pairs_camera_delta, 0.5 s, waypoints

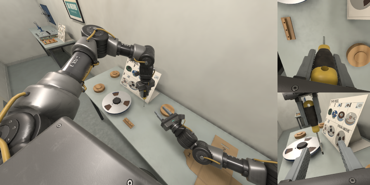R 139 116 632, -50 -56 66, 87 -36 35, 55. L 43 15 691, 0 71 71, 89 -32 31, 33. Base. Head 30 46. Camera 747, 0 -69 -72

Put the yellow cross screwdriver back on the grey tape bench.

R: position x=+0 y=+0 z=+0 rotation rx=-0.7 ry=-0.4 rz=+0.3 | L: position x=+65 y=+48 z=-47 rotation rx=-0.1 ry=-0.1 rz=-0.4 grip=-32 | base forward=+0 left=+0 turn_left=+0.1
